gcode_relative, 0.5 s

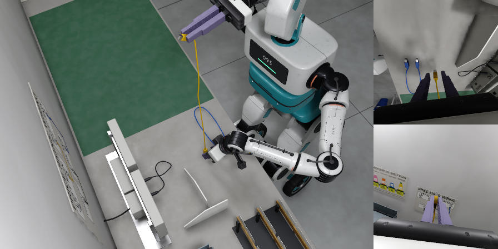R 513 34 735, 99 -5 -13, -3 -99 13, 12. L 491 66 90, 12 -48 -87, 99 12 7, 36. Base. Camera 933 684 1522, -27 -46 -85, -79 60 -8

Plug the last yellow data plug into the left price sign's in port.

T1 G91 G1 X0.0 Y0.0 Z0.0 A0.0 B0.0 C0.0 S0.5
T2 G91 G1 X-0.8 Y-9.8 Z-7.1 A-2.4 B-0.1 C-0.3 S36.4
